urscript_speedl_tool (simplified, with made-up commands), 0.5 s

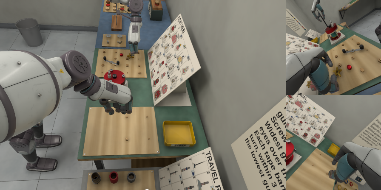R -46 560 367, 0 100 0, 100 0 7, 11, tips 22 36 153, 23 80 155, 9 55 92. L -7 696 883, 0 100 0, -11 0 99, 19, tips 24 -31 133, 26 -86 135, 9 -54 93. Base. Camera 728, 6 78 62, 100 -8 0

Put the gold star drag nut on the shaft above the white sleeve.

right: speedl(in_tool([0.000, 0.000, 0.000, 0.00, 0.00, 0.00]), a=5)
right: rq_move(231)
right: set_thumb([0.000, 0.000, 0.000])
right: set_index([0.000, 0.000, 0.000])
right: set_middle([0.000, 0.000, 0.000])
left: speedl(in_tool([-0.003, -0.005, 0.051, 0.00, 0.00, 0.00]), a=5)
left: rq_move(214)
left: set_thumb([0.000, 0.000, 0.000])
left: set_index([0.000, 0.000, 0.000])
left: set_middle([0.000, 0.000, 0.000])
set_base([0.000, 0.000, 0.000])
